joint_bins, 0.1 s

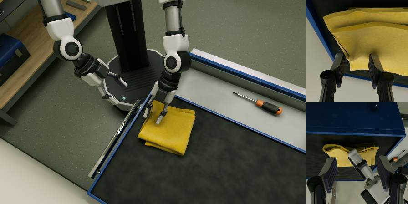R joints 140 0 100 64 -31 -106, 643 -147 1075, 36 46 -81, -79 62 0, 60. L joints 118 -21 66 64 -34 -70, 731 -53 1004, 34 -51 -79, 69 71 -15, 36. Torso joints 700. Camera 1087 -117 1766, -47 9 -88, 28 96 -5

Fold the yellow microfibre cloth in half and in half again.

128 128 128 128 128 128 160 131 128 129 126 126 131 104 128
